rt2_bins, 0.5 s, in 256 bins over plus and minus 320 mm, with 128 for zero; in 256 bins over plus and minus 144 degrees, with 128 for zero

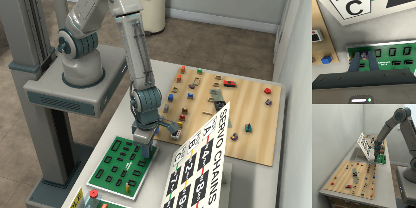R 397 -265 889, 0 0 -100, -7 -100 0, 21. Base. Camera 653 -1046 1835, -21 71 -67, 96 28 0

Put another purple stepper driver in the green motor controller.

0 128 128 130 128 128 128 214 128 128 128
